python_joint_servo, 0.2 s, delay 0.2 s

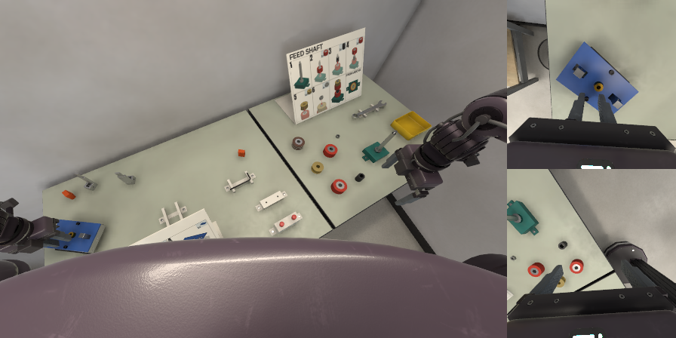R joints 122 88 -133 113 -79 -4 -156, 360 -421 193, 0 0 -100, -100 0 0, 110. L joints 47 102 -94 90 -43 8 -69, 227 609 71, 0 0 -100, 48 -87 0, 25. Torso joints 850. Base. Camera 119 0 723, 48 -1 -88, -1 -100 0
right.servo_j([2.132, 1.543, -2.328, 1.973, -1.383, -0.062, -2.719])
right.gripper.move(0.110)
left.servo_j([0.823, 1.772, -1.644, 1.573, -0.758, 0.136, -1.212])
left.gripper.move(0.025)
torso.move(0.850)
base.move(0.000, 0.000, 0.000)

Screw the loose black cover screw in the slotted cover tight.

right.servo_j([2.132, 1.544, -2.328, 1.974, -1.383, -0.063, -2.720])
left.servo_j([0.867, 1.732, -1.628, 1.540, -0.818, 0.128, -0.604])
